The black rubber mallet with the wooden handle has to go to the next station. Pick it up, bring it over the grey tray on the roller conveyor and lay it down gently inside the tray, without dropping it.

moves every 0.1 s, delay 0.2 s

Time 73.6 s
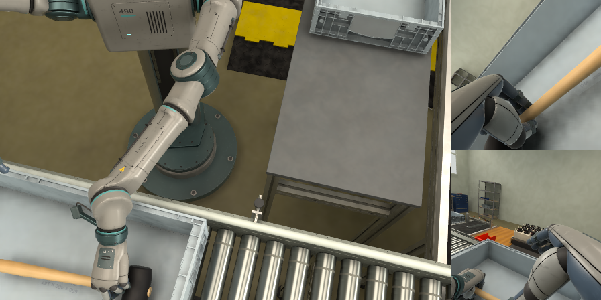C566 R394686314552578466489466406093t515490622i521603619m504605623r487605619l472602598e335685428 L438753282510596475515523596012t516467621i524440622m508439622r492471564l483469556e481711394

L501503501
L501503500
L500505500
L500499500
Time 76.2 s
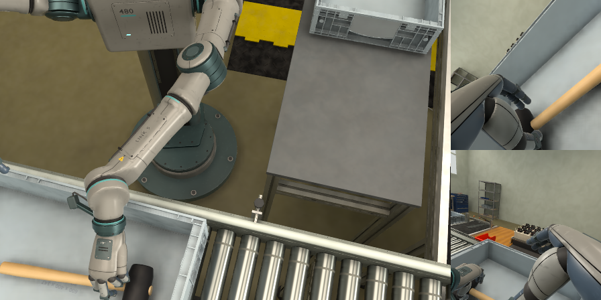C566 R394686314552578466490466407093t515490622i521603619m504605623r487605619l472602598e335685428 L440742287511597477515521597049t515485622i524421623m507421623r492470576l482469568e487702394

L509455529492501501500e535465518
L510456529492501501500e533469520
L510459528494501501500e528475519
L508466523496501500500
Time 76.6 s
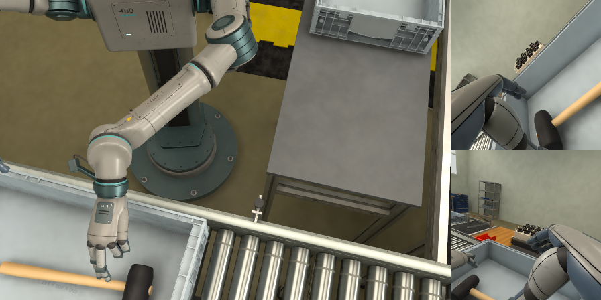C566 R394686314552578466490466407093t515490622i521603619m504605623r487605619l472602598e335685428 L443722298509594468516531594093t515509622i524398619m507396623r492469578l482468570e503686400

L506474517
L502486508
hold
hold
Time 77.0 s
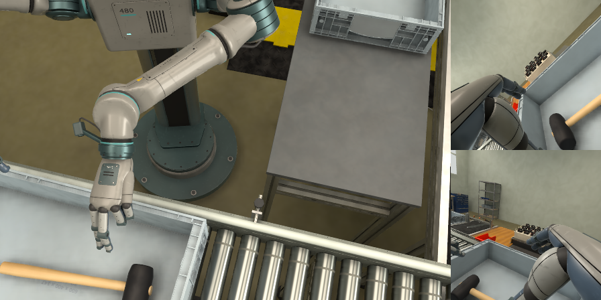C566 R394686314552578466490466407093t515490622i521603619m504605623r487605619l472602598e335684428 L447707308508592461517537591093t515510622i524397619m507395623r492469578l482468570e512677407

hold
hold
hold
hold
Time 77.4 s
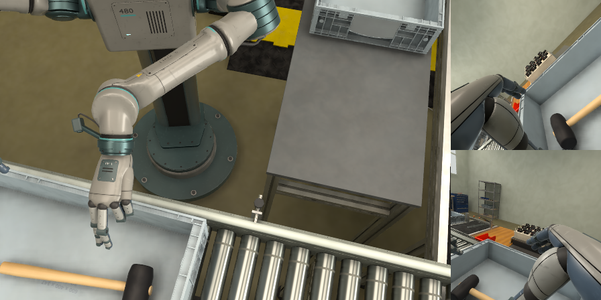C566 R393686314552578466489466407093t515490622i521603619m504605623r487605619l472602598e335684428 L447706308509592461517537591093t515510622i524397619m507395623r492469578l482468570e512676407

L500500500
hold
hold
hold
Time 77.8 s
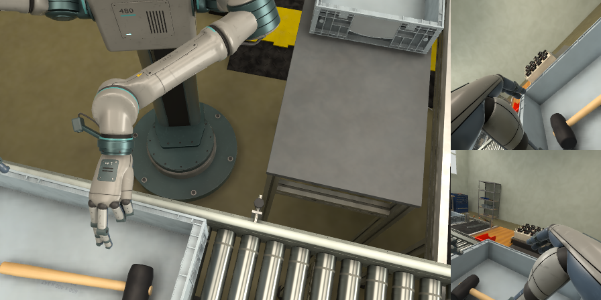C566 R394686314552578466489466407093t515490622i521603619m504605623r487605619l472602598e335684428 L447706308508592462517537591093t515510622i524397619m507395623r492469578l482468570e512676407

hold
hold
hold
hold
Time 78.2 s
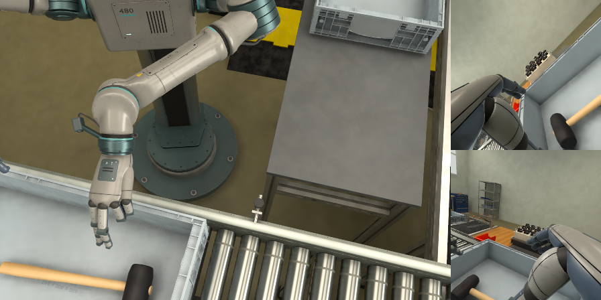C566 R394686314552578466489466407093t515490622i521603619m504605623r487605619l472602598e335684428 L447706309508592461517537591093t515510622i524397619m507395623r492469578l482468570e512676407

done
